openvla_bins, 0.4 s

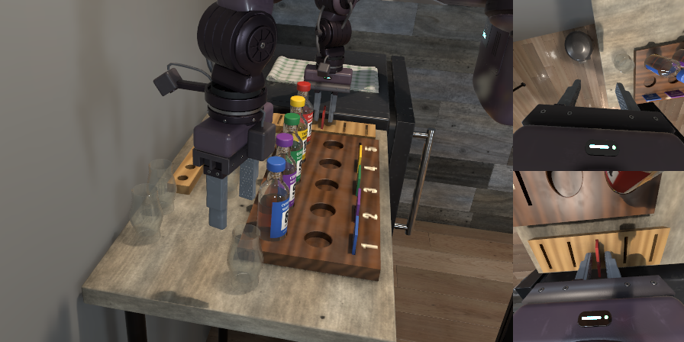R 166 -136 1306, -4 87 49, -98 -13 15, 24. L -29 40 659, -4 87 49, 45 -42 79, 66. Base. Camera 1414, 4 -87 -49

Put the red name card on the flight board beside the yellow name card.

127 128 127 128 128 128 55 128 128 128 128 128 128 152 128 128 128
